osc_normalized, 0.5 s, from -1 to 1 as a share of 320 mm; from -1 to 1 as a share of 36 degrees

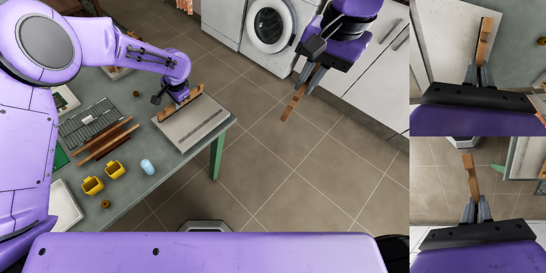R 420 -219 330, 0 0 -100, 60 80 0, 11. L 582 108 71, 16 12 -98, 72 67 20, 11. Base. Head 0 60. Camera 117 0 633, 50 0 -87, 0 -100 0

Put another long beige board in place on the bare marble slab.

[0.000, 0.000, 0.000, 0.000, 0.000, 0.000, 1.00, -0.009, 0.007, -0.018, 0.008, 0.008, 0.000, 1.00, 0.000, 0.000, 0.000, 0.000, 0.000]
